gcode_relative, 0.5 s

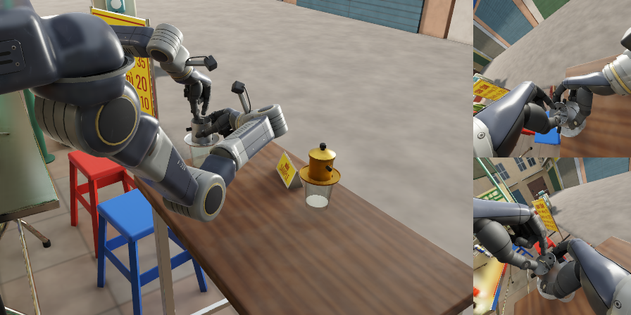R 530 133 936, -55 69 -47, 78 63 0, 49, tips 16 15 124, 24 79 126, 6 79 126, -10 43 56, -22 42 51. L 525 136 985, 0 0 -100, -93 -36 0, 7, tips 15 -31 125, 15 -63 125, 6 -43 74, -10 -40 66, -21 -39 59. Base. Camera -131 -725 1437, 59 65 -48, 74 -67 0

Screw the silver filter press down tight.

T1 G91 G1 X0.0 Y0.0 Z0.0 A0.0 B0.0 C0.0 S34.4
T2 G91 G1 X0.2 Y0.7 Z-15.7 A0.0 B0.1 C-1.0 S0.0
T2 M100 (thumb) 0.0 -7.0 -0.3
T2 M100 (index) 1.2 7.1 0.8
